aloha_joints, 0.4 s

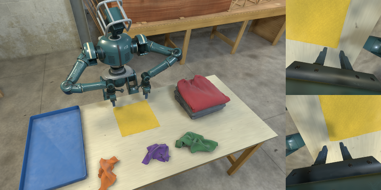R joints 63 43 -87 127 -115 90 -6, 316 -129 886, 0 0 -100, 100 0 0, 40. L joints 94 42 -121 127 -106 66 -1, 320 153 883, 0 0 -100, -100 -1 0, 40. Torso joints 439. Base. Camera 1319 -226 1938, -67 24 -70, 34 94 0
[1.636, 0.733, -2.115, 2.221, -1.846, 1.147, -0.025, 0.36, 1.103, 0.743, -1.524, 2.212, -2.008, 1.564, -0.108, 0.36, 0.439, 0.000, 0.000, 0.000]

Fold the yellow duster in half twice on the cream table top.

[1.548, 0.702, -2.151, 2.196, -1.980, 1.112, 0.033, 0.36, 1.031, 0.718, -1.585, 2.189, -2.143, 1.507, -0.087, 0.36, 0.439, 0.000, 0.000, 0.000]
